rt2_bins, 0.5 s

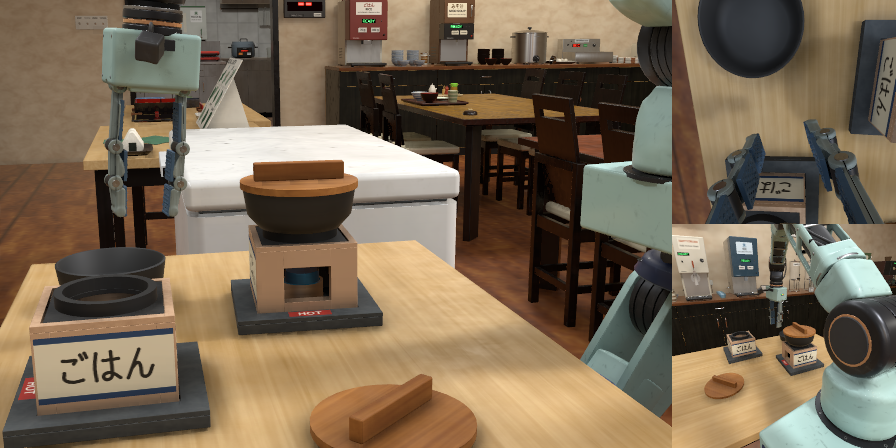R 615 -226 161, 9 -2 -100, -99 -5 -9, 45. Base. Camera 773 691 332, -38 -90 -22, -92 39 -1

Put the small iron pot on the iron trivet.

0 101 69 110 132 116 91 172 128 128 128
